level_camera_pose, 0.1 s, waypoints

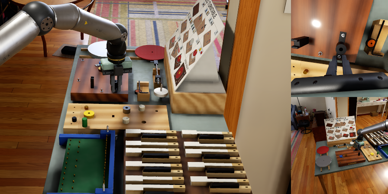R -74 846 1474, 0 100 0, 96 0 28, 13. Base. Camera 1673, 2 51 86, 100 -5 0
R482712618500600500596500528013 B500500500

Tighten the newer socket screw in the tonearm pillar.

R482712618500600500585500553013
